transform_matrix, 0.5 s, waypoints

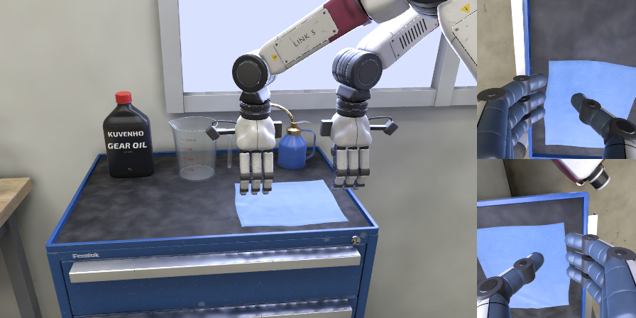R 436 102 1059, 0 0 -100, -70 71 0, 26, tips 0 -25 144, 23 19 145, 0 19 145, -23 19 145. L 572 238 1059, 0 0 -100, 70 -71 0, 30, tips 0 27 144, 23 -21 147, 0 -21 147, -23 -21 147. Camera 131 822 1440, 58 -70 -41, -77 -64 0
right matrix: -0.713 -0.701 0.001 0.436 -0.701 0.713 0.002 0.102 -0.002 0.000 -1.000 1.059; gripper: 0.026; thumb: 0.000 -0.025 0.144; index: 0.023 0.019 0.145; middle: 0.000 0.019 0.145; ring: -0.023 0.019 0.145
left matrix: 0.711 0.703 0.002 0.572 0.703 -0.711 0.002 0.238 0.003 0.000 -1.000 1.059; gripper: 0.030; thumb: 0.000 0.027 0.144; index: 0.023 -0.021 0.147; middle: 0.000 -0.021 0.147; ring: -0.023 -0.021 0.147

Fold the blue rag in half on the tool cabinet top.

right matrix: -0.714 -0.700 0.002 0.439 -0.700 0.714 0.002 0.098 -0.003 0.000 -1.000 1.004; gripper: 0.028; thumb: 0.000 -0.023 0.145; index: 0.023 0.021 0.146; middle: 0.000 0.021 0.146; ring: -0.023 0.021 0.146
left matrix: 0.712 0.703 0.003 0.579 0.703 -0.712 0.002 0.237 0.003 0.001 -1.000 1.004; gripper: 0.027; thumb: 0.000 0.024 0.145
